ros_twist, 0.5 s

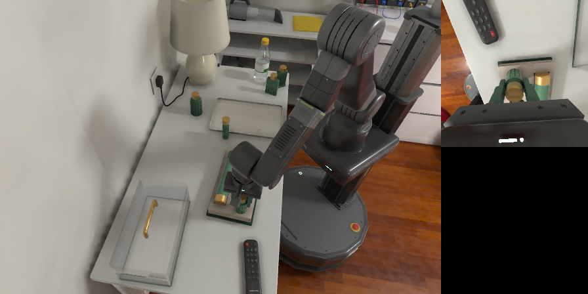R 535 9 87, 0 -1 -100, 67 -74 0, 36. Base. Camera 865 371 945, -36 -52 -77, -83 56 1

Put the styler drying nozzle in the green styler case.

twist: {linear: {x: 0.001, y: -0.001, z: 0.014}, angular: {x: 0.00, y: 0.00, z: 0.00}}
gripper: {position: 0.055}
cmd_vel: {linear: {x: 0.000, y: 0.000}, angular: {z: 0.000}}
